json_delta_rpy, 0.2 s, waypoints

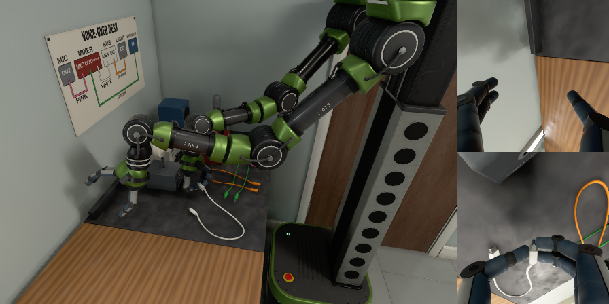R 548 225 50, -19 -9 -98, -45 -88 17, 6, tips 0 -12 129, 12 11 130, -12 11 130. L 763 432 149, 70 16 -70, -71 21 -67, 111, tips 0 65 146, 12 -63 147, -12 -63 147. Base. Camera 329 951 688, 14 -83 -54, -98 -18 2

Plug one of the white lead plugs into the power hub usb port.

{"right": {"position": {"x": 12.5, "y": -66.0, "z": 20.2}, "rotation": {"roll": -16.5, "pitch": 2.0, "yaw": 3.0}, "grip": 0.00, "thumb": {"thumb_x": 0.0, "thumb_y": 4.5, "thumb_z": -2.5}, "index": {"index_x": 0.0, "index_y": -3.0, "index_z": -1.0}, "middle": {"middle_x": 0.0, "middle_y": -3.7, "middle_z": -2.0}}, "left": {"position": {"x": -50.8, "y": -9.4, "z": -27.9}, "rotation": {"roll": 16.4, "pitch": -5.6, "yaw": -16.1}, "grip": 0.73, "thumb": {"thumb_x": 0.0, "thumb_y": -10.9, "thumb_z": 0.0}, "index": {"index_x": 0.0, "index_y": 10.8, "index_z": 0.0}, "middle": {"middle_x": 0.0, "middle_y": 10.8, "middle_z": 0.0}}, "base": {"forward": -0.1, "left": 0.0, "turn_left": 0.0}}
